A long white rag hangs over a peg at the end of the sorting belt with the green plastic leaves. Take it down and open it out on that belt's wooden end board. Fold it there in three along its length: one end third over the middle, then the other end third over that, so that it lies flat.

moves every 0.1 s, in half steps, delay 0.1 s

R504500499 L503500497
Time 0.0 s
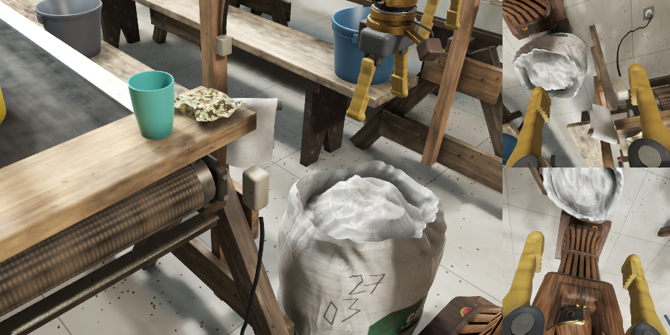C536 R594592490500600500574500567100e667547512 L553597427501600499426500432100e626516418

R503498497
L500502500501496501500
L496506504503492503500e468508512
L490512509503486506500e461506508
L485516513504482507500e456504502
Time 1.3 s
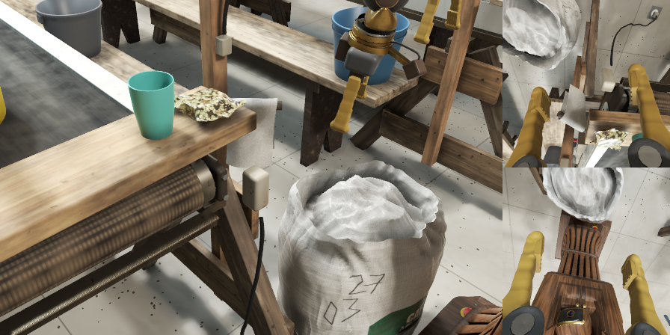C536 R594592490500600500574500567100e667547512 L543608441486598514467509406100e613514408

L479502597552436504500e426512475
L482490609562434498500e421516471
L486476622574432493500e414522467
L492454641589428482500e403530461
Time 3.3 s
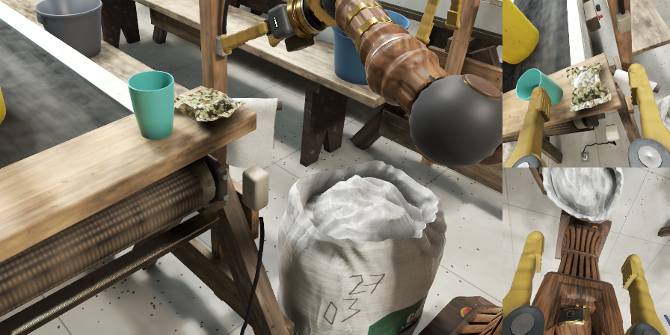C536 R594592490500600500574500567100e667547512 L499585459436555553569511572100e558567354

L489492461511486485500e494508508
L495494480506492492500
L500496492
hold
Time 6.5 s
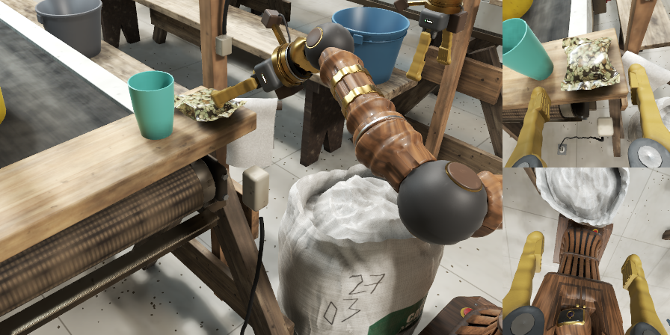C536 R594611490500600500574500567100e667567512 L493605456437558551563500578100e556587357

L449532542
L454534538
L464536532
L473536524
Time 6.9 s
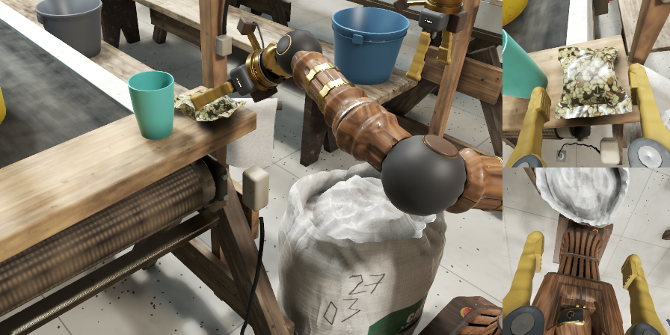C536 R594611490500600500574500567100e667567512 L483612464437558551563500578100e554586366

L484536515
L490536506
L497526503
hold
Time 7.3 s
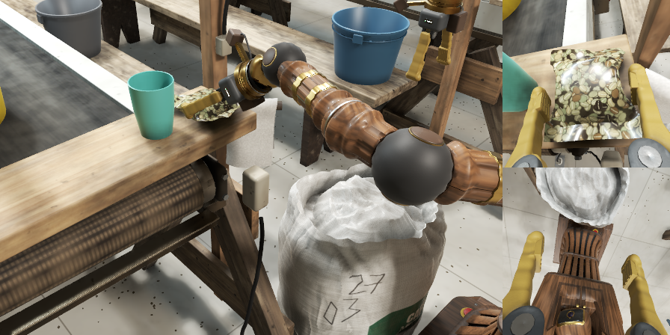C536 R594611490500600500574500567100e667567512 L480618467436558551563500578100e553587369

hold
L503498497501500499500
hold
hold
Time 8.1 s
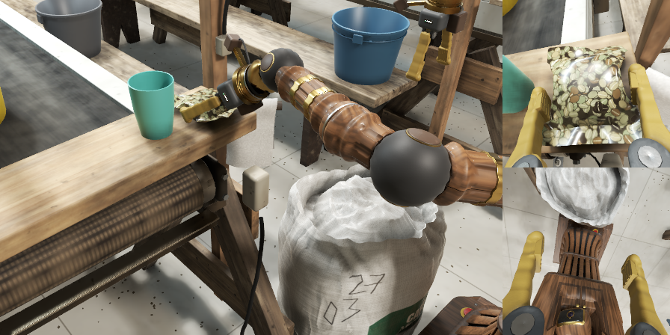C536 R594611490500600500574500567100e667567512 L480619467437557552563499578100e553587369

L504500496500500500490
L504500496500500500490
L503500497500500500490
L503498497500500500490
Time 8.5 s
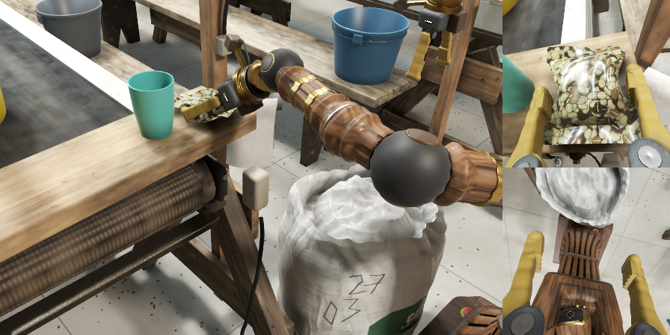C536 R594611490500600500574500567100e667567512 L480619467437557552563499578090e553587369

L503498497500500500490
L503498497500500500460
L503498497500500500490
L503500497500500500490
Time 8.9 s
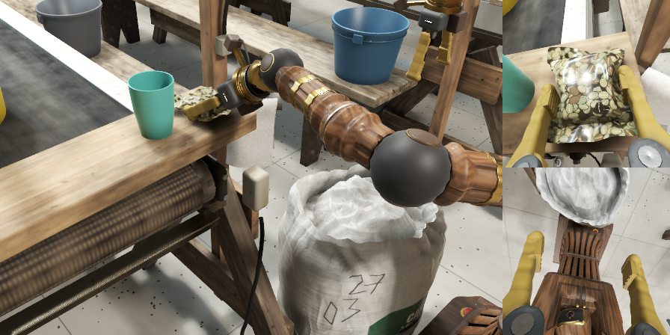C536 R594611490500600500574500567100e667567512 L480619467437557552563499578063e553587369

L506500497500500500490
L506500497500500500490
L504500496500500500490
L503500497500500500490
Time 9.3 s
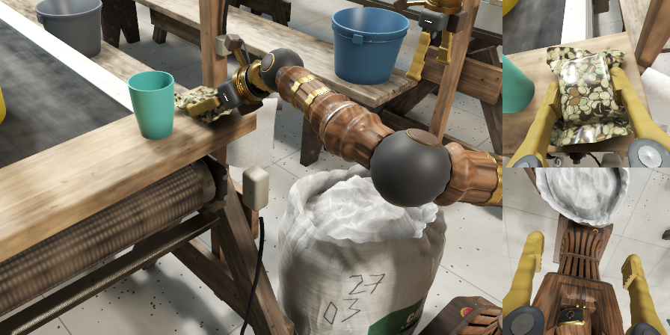C536 R594611490500600500574500567100e667567512 L480619467437557552563499578059e553587369

L503500497500500500490
L503500497500500500490
L503500497500500500490
L503500497500500500490
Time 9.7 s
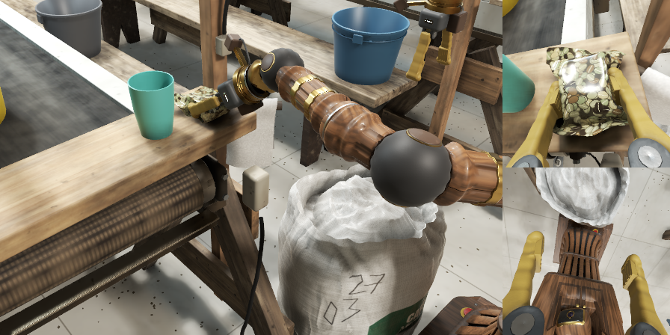C536 R594611490500600500574500567100e667567512 L480619467437557552563499578053e553587369

hold
hold
hold
hold
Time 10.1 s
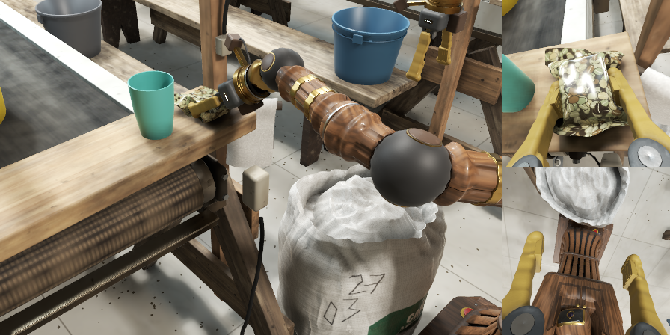C536 R594611490500600500574500567100e667567512 L480619467437557552563499578053e553587369

hold
R533492513 L519462488499500501500
R562484530 L541428480
R585476542 L570416473496502501500
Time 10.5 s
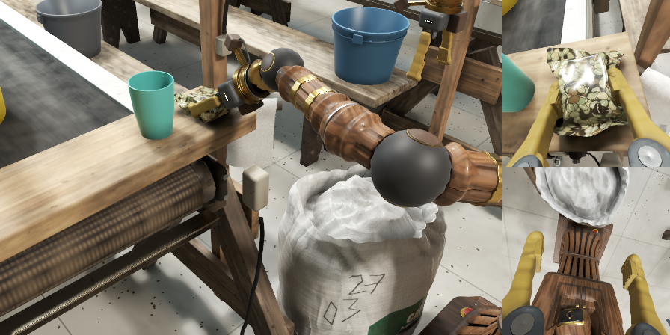C536 R597611491500600500574500568100e671566515 L481617466437558552563499578052e554586367

R588474542 L592436474496502498500
R585476542 L608468474493502495490
R587476543 L622488474495500494490
R588474545 L630498475493500493490
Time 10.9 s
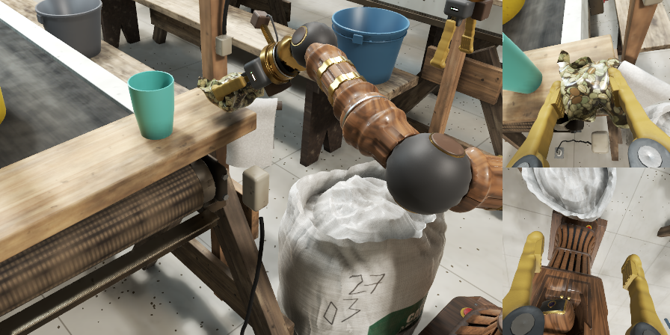C536 R612606499500600500574500567100e685564524 L497607462438560551563500577050e556584359

R588474545 L633504475493502493500
R587474543 L632508476492502491500
R587476543e569504524 L629512482492502491500
R587476543e573498515 L619526495492502491500
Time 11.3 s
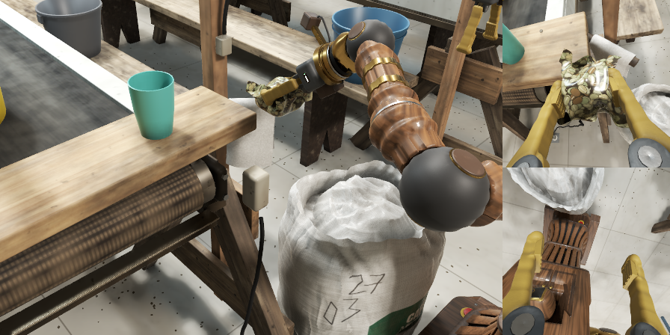C536 R627602508499600500574500567100e700564530 L520608458440564549564500577049e558584354

R583476542e567500512 L607544512492502491500
R558482526 L595564531492502491500
R529492512 L584580543492504491500e480482582
L578590551492504491500
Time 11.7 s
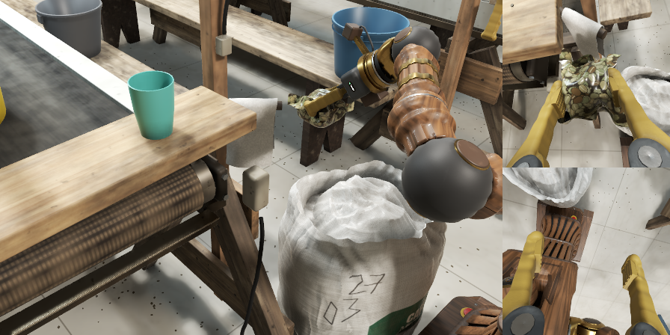C536 R639599514499600500574501567100e712563531 L538617461444569546564501577049e557580361

L575592554494504490500
L576592555494506490500
L578592554494506490500
L576592552494506490500
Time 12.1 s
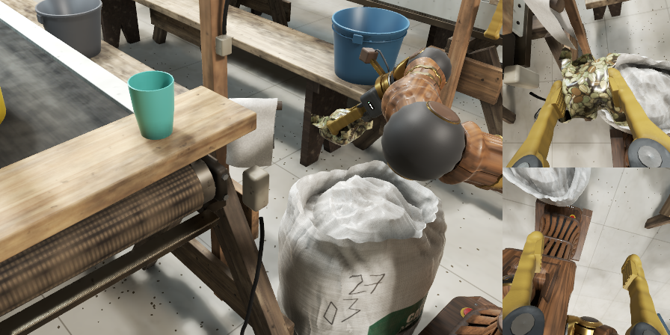C536 R640599515500600500574500567100e712563531 L551634471449574543565501576049e555578378

L576590552494506490500
L575590554494506490500
L574590552492506491500
L567590551493504493500
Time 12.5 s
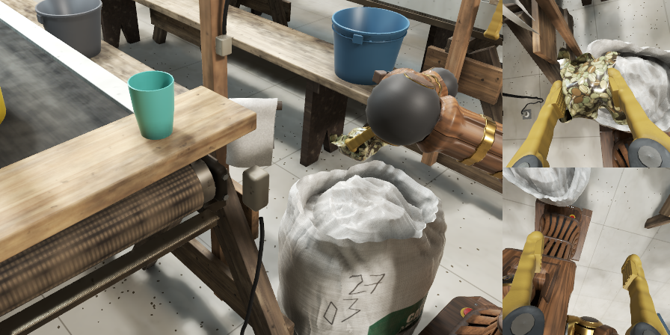C536 R640599515500600500574500567100e712563531 L563650481454579540566501575049e555580399

L557588546496504493500
L542586538
L529586533
L524586530
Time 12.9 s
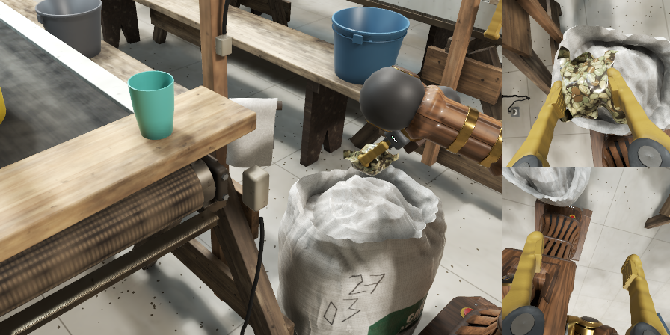C536 R640599515500600500574500567100e712563531 L573667489457582538567501574049e557588414

L520586528
L518584529
L516578526
L512554516
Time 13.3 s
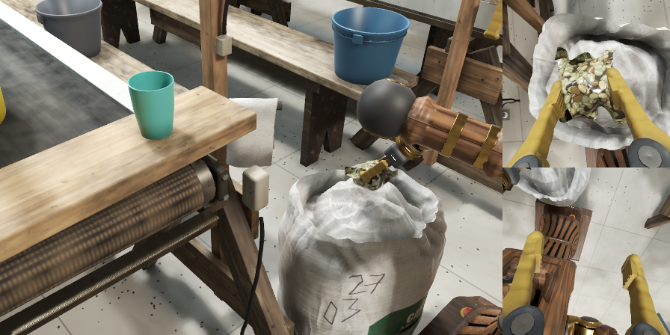C536 R640599515500600500574500567100e712563531 L576683495457582538567500574048e559599424

L505524506
L501504499500500500490
L500498497500500500500
L501496499500500500490
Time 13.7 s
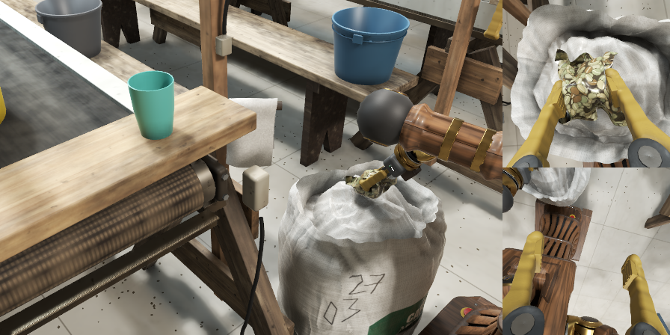C536 R640599515500600500574500567100e712563531 L577688496457582538568501574045e560601426

L501496499501500499490
L501496499501500499490
L501498499500502500490
L503498497500502500490
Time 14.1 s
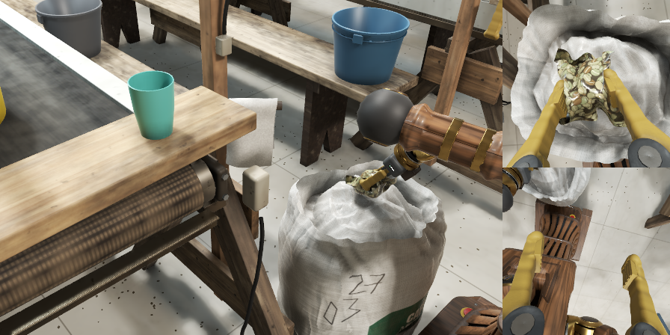C536 R640599515500600500574500567100e712563531 L577688497458582539568500574040e560601426

hold
hold
hold
hold
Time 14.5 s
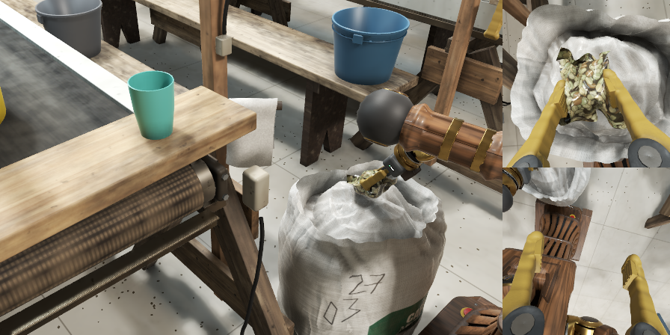C536 R640599515500600500574500567100e712563531 L577688497458582539568500573039e560601425

R503496495 L500498497
hold
L499498499
R503498497 L500498497500498500490
